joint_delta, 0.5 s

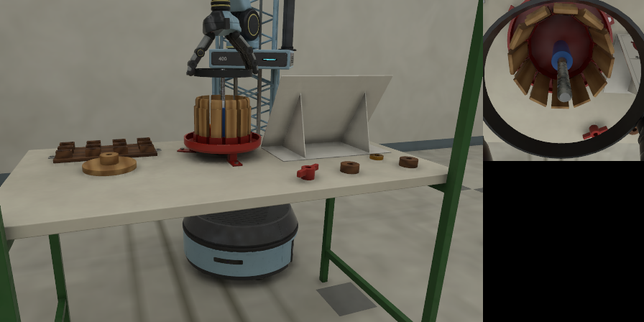R joints 23 28 33 118 -20 41 -99, 614 48 1017, -2 3 -100, -51 86 4, 152, tips 0 -104 168, 30 101 172, 0 105 169, -30 100 172. Torso joints 553. Base. Camera 1792 330 1063, -95 -17 -28, -19 98 2

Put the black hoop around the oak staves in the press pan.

R471549465513460444532500t500523510i500489505m500483507r500489505 B500500500
